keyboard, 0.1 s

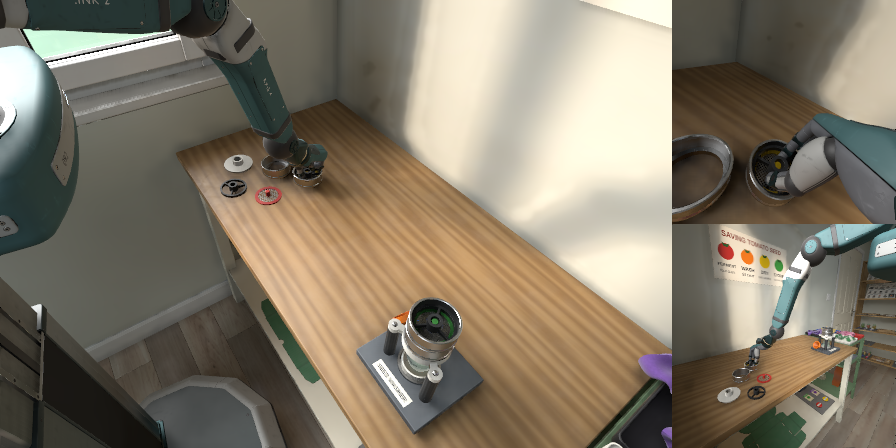R -73 688 856, -19 95 27, 81 0 58, 9, tips 15 29 125, 15 62 126, 6 44 67. Camera 718, 0 72 69, 100 0 0

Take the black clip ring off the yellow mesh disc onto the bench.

> r2 x9
